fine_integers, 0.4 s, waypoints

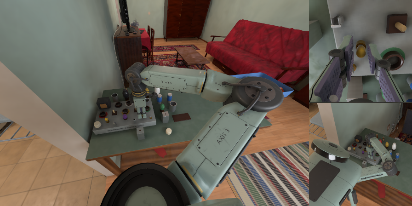R 607 -11 78, 0 0 -100, 100 -6 0, 22. Base. Camera 236 -14 530, 69 -13 -71, -18 -98 0
60667,-1115,7824,22842,21540,-5,2184,0,0,0

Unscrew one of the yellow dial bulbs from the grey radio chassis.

60674,-1135,7806,22795,21586,-12,889,-15,16,1
